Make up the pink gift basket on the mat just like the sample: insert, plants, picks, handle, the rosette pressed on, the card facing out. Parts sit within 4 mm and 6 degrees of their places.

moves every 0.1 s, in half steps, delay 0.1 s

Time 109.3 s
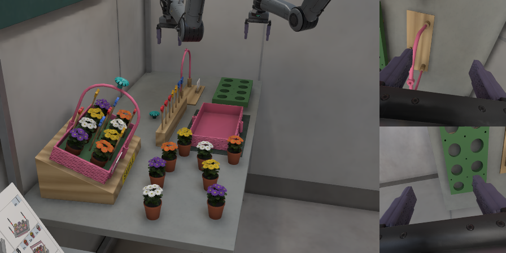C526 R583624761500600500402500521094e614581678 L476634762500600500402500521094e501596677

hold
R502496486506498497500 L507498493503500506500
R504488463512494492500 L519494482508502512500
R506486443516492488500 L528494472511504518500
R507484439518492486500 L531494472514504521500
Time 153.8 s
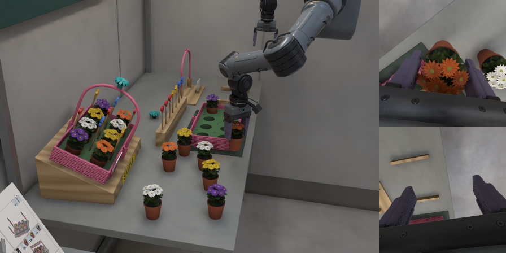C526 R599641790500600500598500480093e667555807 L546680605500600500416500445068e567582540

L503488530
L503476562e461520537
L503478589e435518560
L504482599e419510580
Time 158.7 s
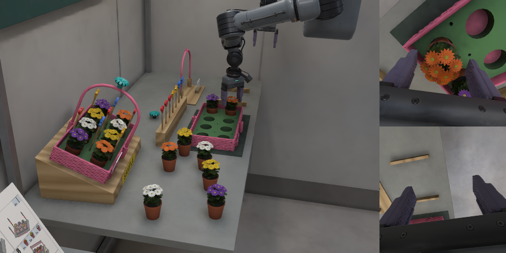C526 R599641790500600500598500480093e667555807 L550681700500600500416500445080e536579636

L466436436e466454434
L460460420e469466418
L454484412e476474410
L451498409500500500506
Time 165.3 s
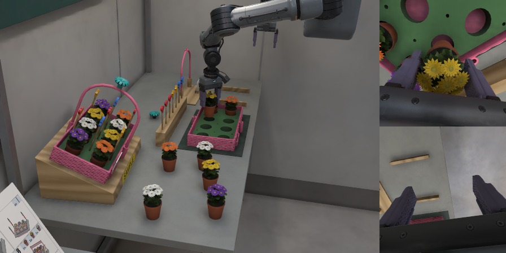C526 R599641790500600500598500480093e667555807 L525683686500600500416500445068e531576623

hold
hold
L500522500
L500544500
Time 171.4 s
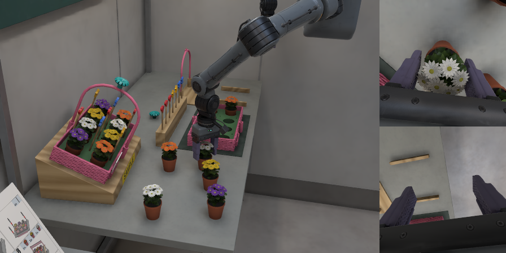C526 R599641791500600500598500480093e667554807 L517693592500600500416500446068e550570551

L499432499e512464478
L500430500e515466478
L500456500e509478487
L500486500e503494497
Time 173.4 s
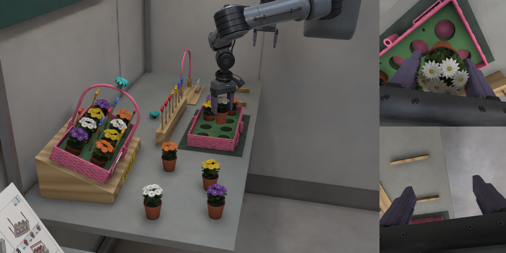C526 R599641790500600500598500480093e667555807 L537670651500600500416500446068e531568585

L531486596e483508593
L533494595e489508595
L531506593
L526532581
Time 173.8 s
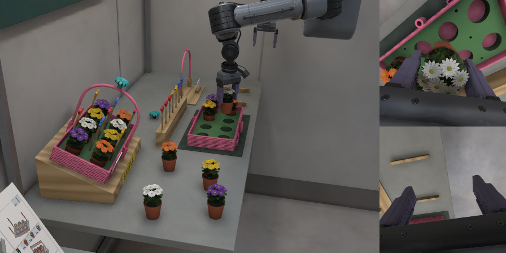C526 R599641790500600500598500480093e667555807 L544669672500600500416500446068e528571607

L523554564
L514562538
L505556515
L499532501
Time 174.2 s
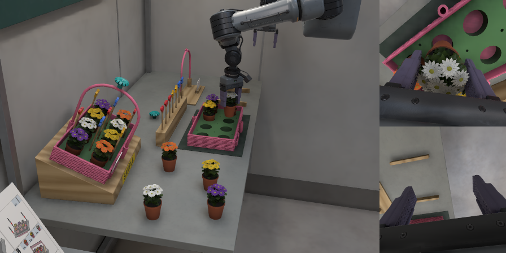C526 R599641790500600500598500480093e667555807 L547682681500600499416500446068e531580618

hold
hold
hold
L500522500
L499544501
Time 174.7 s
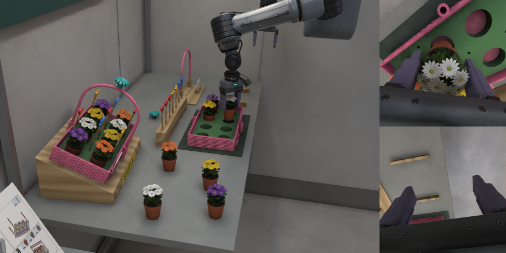C526 R599641790500600500598500480093e667555807 L547683681500600500416500446068e532582618

L501548501e509522511
L500536500
L500520500
hold
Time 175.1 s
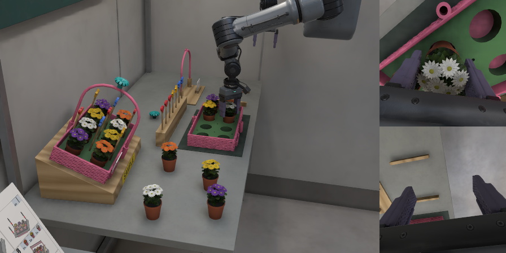C526 R599641790500600500598500480093e667555807 L547693681500600500416500446068e534586620

L499500501
hold
L500500500500500500514
L500500500500500500512
hold
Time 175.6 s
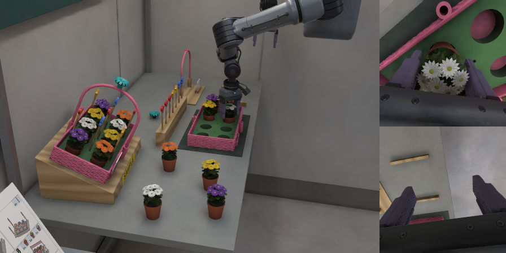C526 R599641790500600500598500480093e667555807 L547693682500600500416500446068e534586620

hold
hold
hold
hold
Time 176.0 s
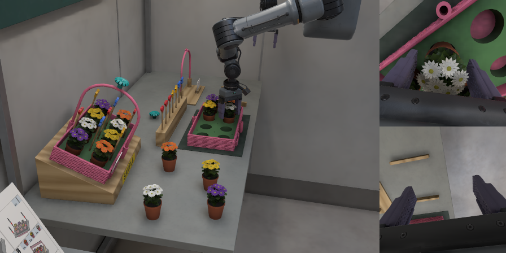C526 R599641790500600500598500480093e667555807 L547693682500600500416500446080e534586620

hold
L500470500
L498440496
L492422485
L489420471500500500506e480448463
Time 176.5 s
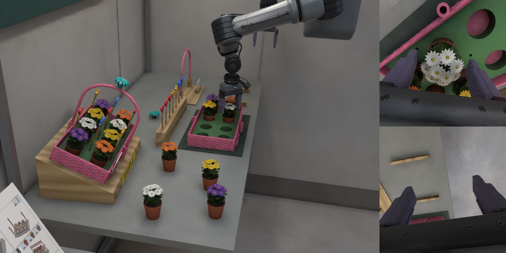C526 R599641790500600500598500480093e667555807 L547682680500600500416500446080e531580616

L479442446e483452444
L468474425
L468504414
L468526414
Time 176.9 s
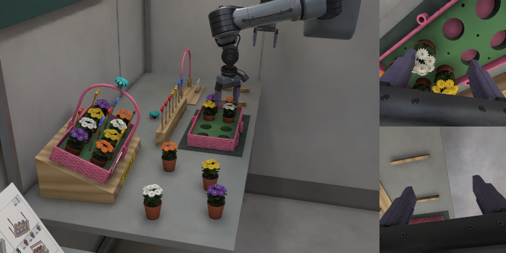C526 R599641790500600500598500480093e667555807 L541675665500600500416500446086e529573601

L469538418
L471542425e513504439
L476542443
L484540464
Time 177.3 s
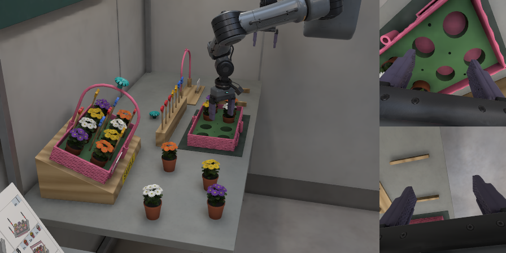C526 R599641790500600500598500480093e667554807 L534683650500600500416500446086e532575587

L494526483
hold
hold
hold
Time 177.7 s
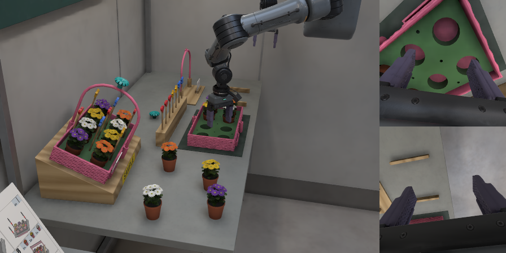C526 R599641790500600500598500480093e667554807 L534687647500600500416500446086e532576586

B501501500
L500500500 B506507500
B514518500
B524529500
B531538500
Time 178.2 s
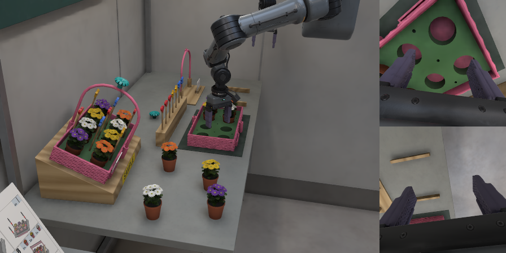C526 R595641787500600500598500480093e660554801 L529687644500600500416500446086e525576580

B534542500
B534542500
B531538500
B525530500
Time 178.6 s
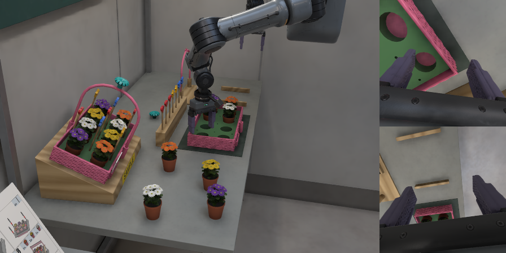C526 R576641771500600500598500480093e642555787 L510687628500600500416500446086e507576565

B516519500
hold
hold
hold
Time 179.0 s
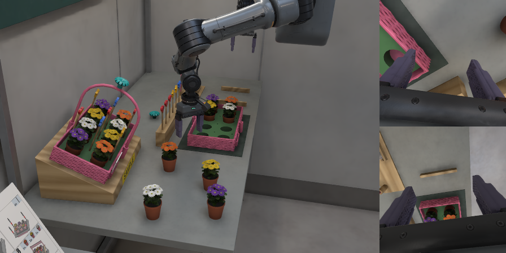C526 R568641766500600500598500480093e637554783 L503687623500600500416500446086e502576561

hold
hold
hold
L501496499
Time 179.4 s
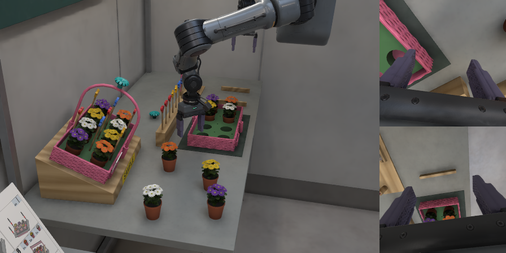C526 R569641766500600500598500480093e637554783 L503687623500600500416500446086e502576562

L498470487
L493444472
L486444441
L482458416
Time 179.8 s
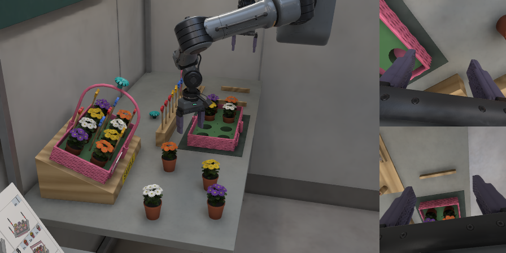C526 R569641766500600500598500480093e637554783 L502679619500600500416500446086e504570553

L480478400e534468415
L478492396e540470417
L478498396
L478500396
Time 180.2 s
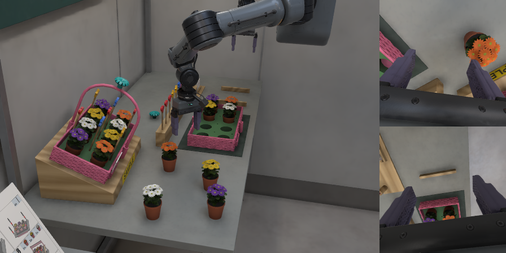C526 R569641766500600500598500480093e637555783 L497674597500600500416500446086e512564534

L477502395
L477502395
L478502396e550486448
L478500396e545482457
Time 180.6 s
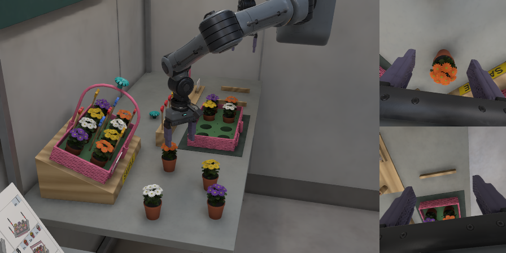C526 R569641766500600500598500480093e637555783 L492675574500600500416500446086e524561521

L475500396
L477500395
L480500395
L478500396
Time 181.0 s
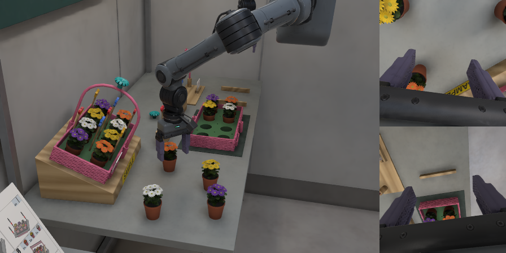C526 R569641766500600500598500480093e637555783 L487675550500600500416500446086e533559513

L478502396
L478502396
L477502398e507494495
L477504401
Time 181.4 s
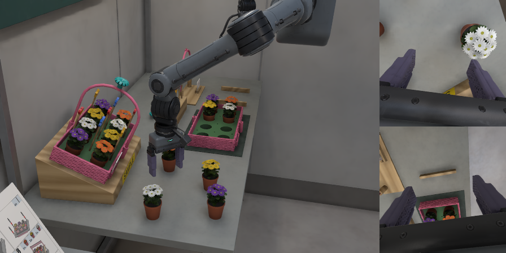C526 R569641766500600500598500480093e637555783 L482675527500600500416501446086e538559510

L479510419
L487516440
L494510468
hold
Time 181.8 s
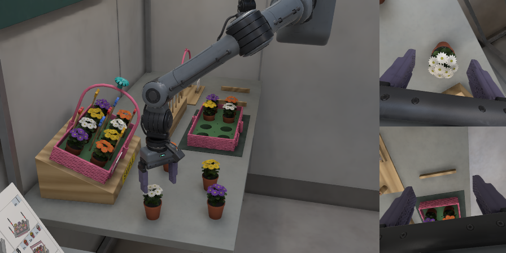C526 R569641766500600500598500480093e637554783 L479677511500600500416501446086e536560511

hold
hold
hold
hold
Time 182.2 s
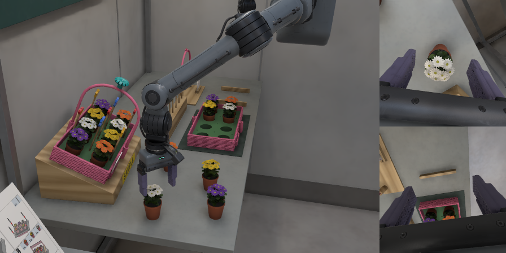C526 R569641766500600500598500480093e637554783 L479677511500600500416500446086e536560511

L489520517
L480540533
L478554536
L484560526
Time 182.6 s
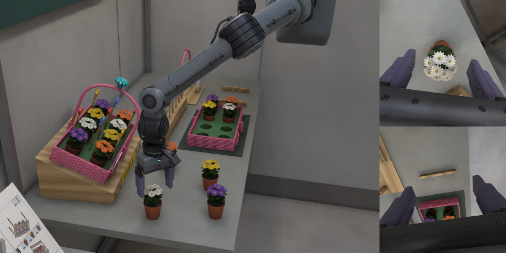C526 R569641766500600500598500480093e637554783 L475685516500600500416500446086e530564516

L492558515
L497548506
L500528500
hold
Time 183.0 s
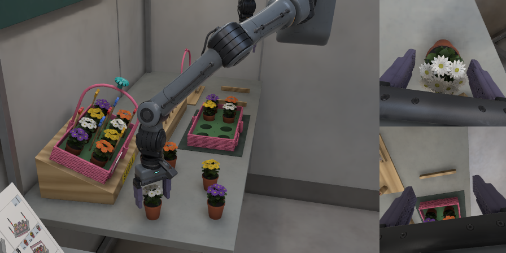C526 R569641766500600500598500480093e637554783 L474695518500600500416500446086e526571521

hold
L499498499499500501476
L500500500
hold
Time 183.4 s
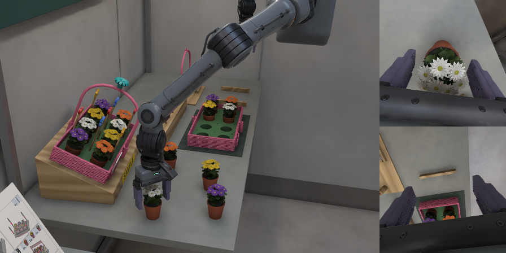C526 R569641766500600500598500480093e637554783 L474695518500600499416499446080e526570521

hold
hold
hold
L500496500
L500476500
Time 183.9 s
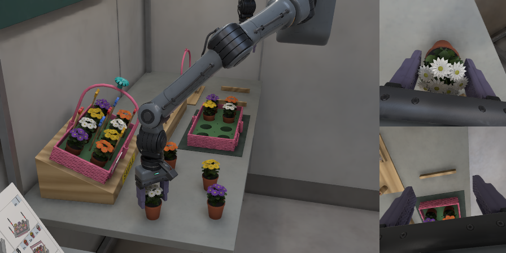C526 R569641766500600500598500480093e637554783 L474695518500600499416499446068e526570521

L499452499
L497432497
L500430500
L500454500
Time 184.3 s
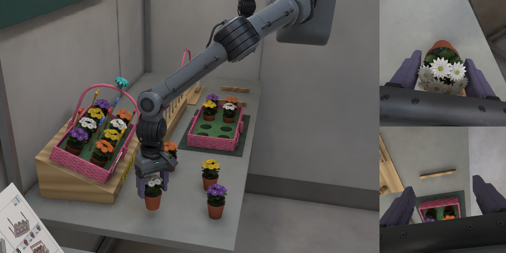C526 R569641766500600500598500480093e637554783 L474682518499600499416499446068e531563515

L500486500501500499500
L501500501
hold
L500494500
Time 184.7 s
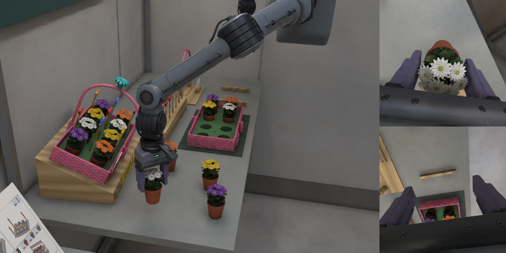C526 R569641766500600500598500480093e637554783 L474680518500600500416500446068e532563515

L502466510
L507438522
L515432549
L523446578
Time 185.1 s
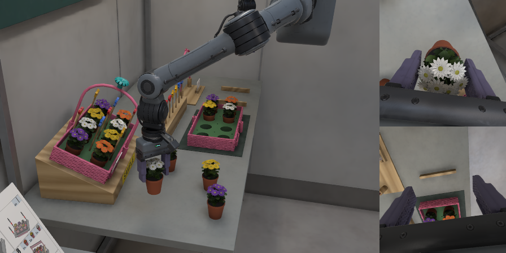C526 R569641766500600500598500480093e637554783 L476669524500600500416500445068e537558511

L528468596e504484496
L532486602
L530494606
L533498606
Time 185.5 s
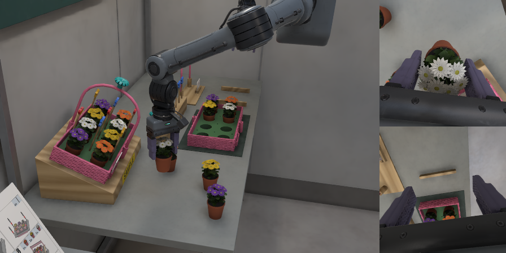C526 R569641766500600500598500480093e637555783 L483665546500600500416499445068e535557511

L533498606
L533498606
L533498606e454502536
L533498606e448498542
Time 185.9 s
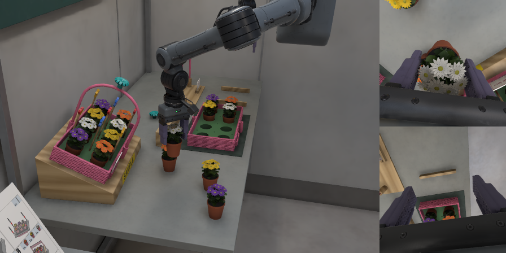C526 R569641766500600500598500480093e637555783 L490664569500600500416500445068e527558518

L532498605e446504551
L533498603e445510558
L533498606e442508566
L532498608
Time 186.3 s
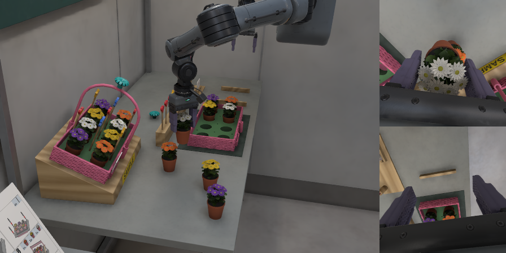C526 R569641766500600500598500480093e637554783 L498664593500600500416500445068e514559531

L532498605
L534498605
L533498606e453512596
L532498605e459510601
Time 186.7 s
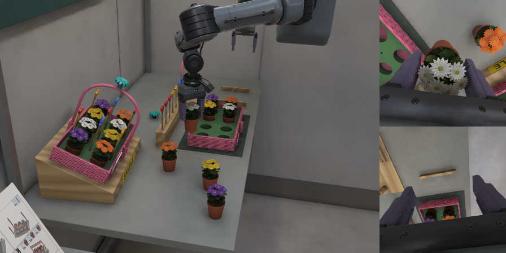C526 R569641766500600500598500480093e637555783 L505664616500600500416500445068e503563550

L530498606e468516603
L532498605e475514604
L533498606e481506610
L532500605e487490615
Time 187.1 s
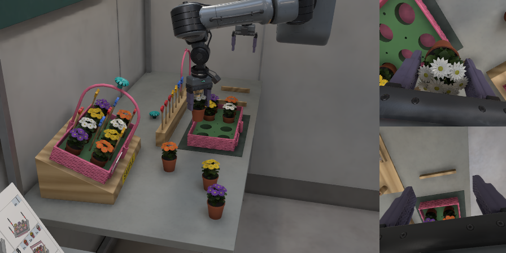C526 R569641766500600500598500480093e637555783 L513663640500600500416500445068e497565575

L533510603e498500618
L530524598e508516604
L526552581
L518574560
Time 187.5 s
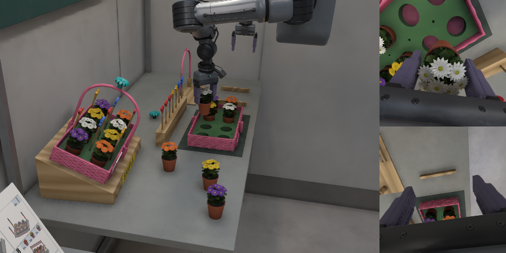C526 R569641766500600500598500480093e637555783 L519670661500600500416500445068e499569598

L511576535
L503562514
L499536501e508530500
hold
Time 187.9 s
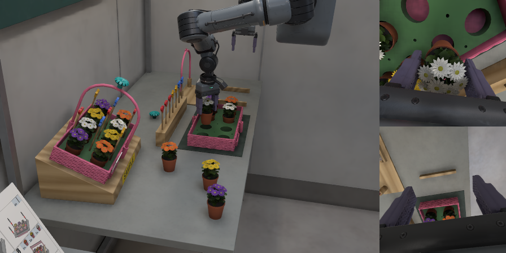C526 R569641766500600500598500480093e637555783 L521683666500600500416500446068e503578604

hold
hold
L500522500
L500544500
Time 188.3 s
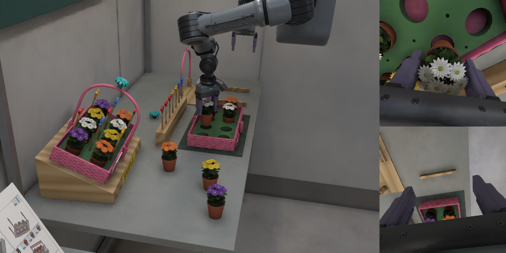C526 R569641766500600500598500480093e637555783 L520685666500600500416500446068e503580604

L500548500
L499538499
L500522500
L500506500
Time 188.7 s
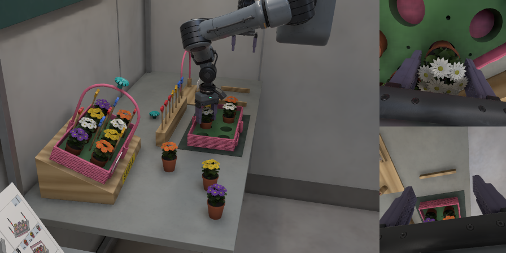C526 R569641766500600500598500480093e637555783 L521693666500600500416500446068e505585605

hold
hold
L500500500500500500514
L500500500500500500512
hold
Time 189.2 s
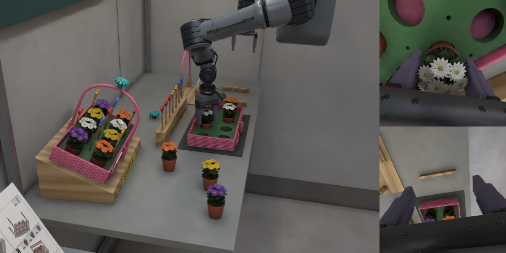C526 R569641766500600500598500480093e637555783 L521693666500600500416500446068e505585605

hold
hold
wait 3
L500468497
L501434493e481458485
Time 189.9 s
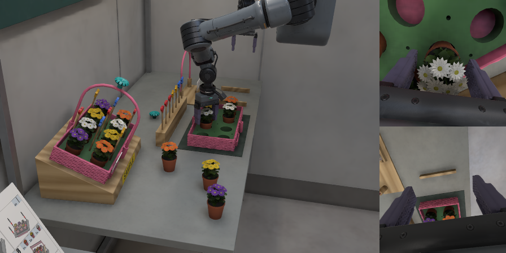C526 R569641766500600500598500480093e637555783 L521692665500600500416500446080e504584604

L499418477
L502420456
L505438429
L504462409
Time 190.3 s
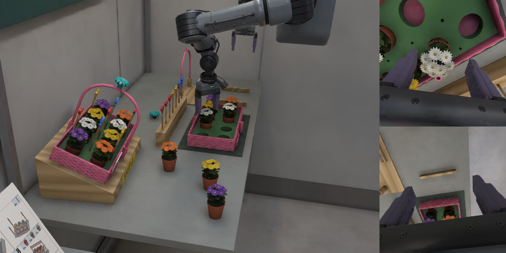C526 R569641766500600500598500480093e637555783 L521675658499600500416500446080e499573593

L505486399e492480408
L505500396499500499506e499486407
L507506398e505492402
L507506398e512492400
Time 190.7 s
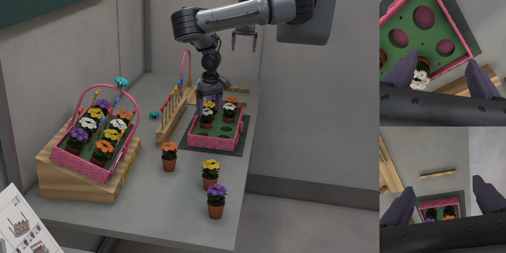C526 R569641766500600500598500480093e637555783 L522672636500600500416500446080e499570572

L507506398500500500500e519488396
L505506396e529488394
L505506396e538488394
L507508398e546486393
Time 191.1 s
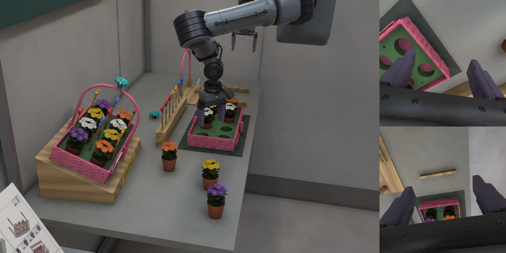C526 R569641766500600500598500480093e637555783 L523673613500600500416500446086e505568549

L507508398
L505506399e573494393
L505506399e589498391
L507506395
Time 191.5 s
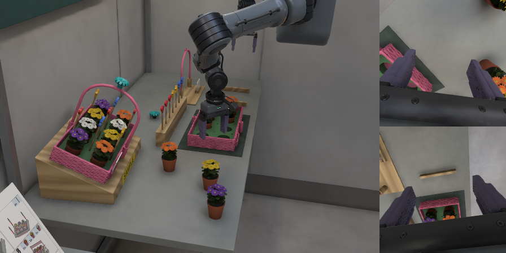C526 R569641766500600500598500480093e637554783 L524675591500600500416500446086e521566525

L505506396
L505508399e606488423
L505506399
L507506401
